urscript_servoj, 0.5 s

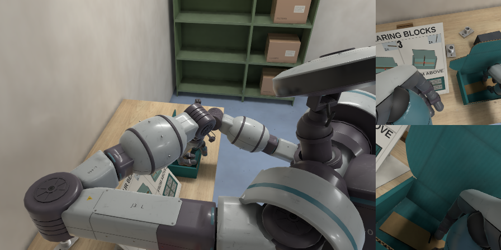R joints 32 33 -13 109 43 -71 -10, 661 -239 24, 3 2 -100, 84 53 4, 7, tips 22 39 153, 24 78 155, 9 55 83. L joints 108 32 -91 133 71 -86 150, 476 -79 255, -18 -55 -82, -68 -53 51, 28, tips 21 -34 153, 29 -83 154, 5 -82 155. Torso joints 501. Base. Camera 8 563 1018, 49 -62 -61, -79 -62 -1
servoj([0.5519, 0.5779, -0.2304, 1.9054, 0.7590, -1.2394, -0.1701]) # right
rq_move(241) # right
set_thumb([0.022, 0.039, 0.153]) # right
set_index([0.024, 0.078, 0.155]) # right
set_middle([0.009, 0.055, 0.083]) # right
servoj([1.8836, 0.5581, -1.5872, 2.3288, 1.2378, -1.5016, 2.6263]) # left
rq_move(194) # left
set_thumb([0.021, -0.034, 0.153]) # left
set_index([0.029, -0.083, 0.154]) # left
set_middle([0.005, -0.082, 0.155]) # left
set_torso([0.501])
set_base([0.000, 0.000, 0.0000])

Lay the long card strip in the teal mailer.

servoj([0.5563, 0.5849, -0.2261, 1.9198, 0.7665, -1.2548, -0.1617]) # right
rq_move(255) # right
set_thumb([0.022, 0.045, 0.152]) # right
set_index([0.024, 0.072, 0.153]) # right
set_middle([0.009, 0.055, 0.081]) # right
servoj([1.9007, 0.5280, -1.5627, 2.2827, 1.2728, -1.5108, 2.6062]) # left
set_thumb([0.021, -0.034, 0.154]) # left
set_index([0.030, -0.083, 0.155]) # left
set_base([0.000, 0.000, 0.0003])
